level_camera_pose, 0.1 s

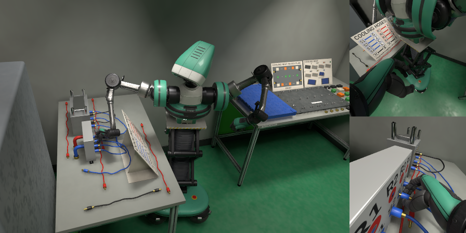R -446 1182 1392, -49 87 -1, -30 -16 94, 15, tips 15 32 124, 24 62 125, 6 64 125, -10 43 56, -22 42 51. L 475 950 1312, 18 92 36, 96 -9 -25, 29, tips 15 -25 124, 24 -69 125, 7 -68 125, -10 -40 66, -21 -39 60. Base. Camera 2093, 4 56 83, 100 -8 0
R388796598451587499470484594015t500500500i500500500m500500500r500500500l500500500 L619738578518592536596491475029t500500500i500500500m500500500r500500500l500500500 B500500500

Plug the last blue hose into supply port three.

R390796599453588499480491598018t499499500i500501500m500502500l501499501 L619738578517592536596491475029m500499500l500499499
